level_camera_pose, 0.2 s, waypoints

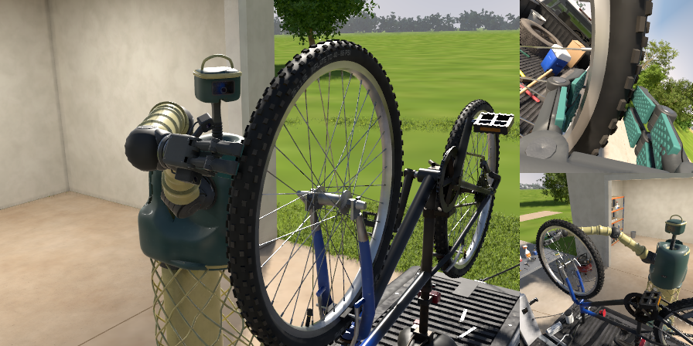R -31 212 876, 80 0 -60, -53 -45 -72, 60. Camera 1037, -1 25 97, 100 2 0
R492553469580500440447455428060

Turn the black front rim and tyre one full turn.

R492553469580500440446458427056
